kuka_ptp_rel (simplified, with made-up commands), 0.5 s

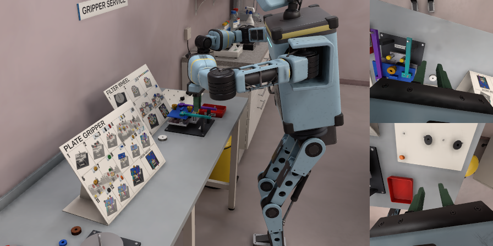R joints 74 64 -67 109 78 -91 36, 423 -351 143, 0 0 -100, 12 -99 0, 35. L joints 96 29 -90 105 -97 89 62, 428 99 166, 1 1 -100, 25 97 1, 26. Torso joints 498. Base. Camera 336 1596 828, 9 -89 -44, -100 -9 -1

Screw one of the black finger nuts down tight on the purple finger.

R: PTP_REL {A1 2.83, A2 -2.82, A3 -3.55, A4 -17.43, A5 0.04, A6 3.90, A7 -55.13}
L: PTP_REL {A1 -0.75, A2 21.76, A3 0.38, A4 16.43, A5 0.13, A6 -0.75, A7 -5.30}
L: GRIP(29.9)
SET_torso({t1 1.0})
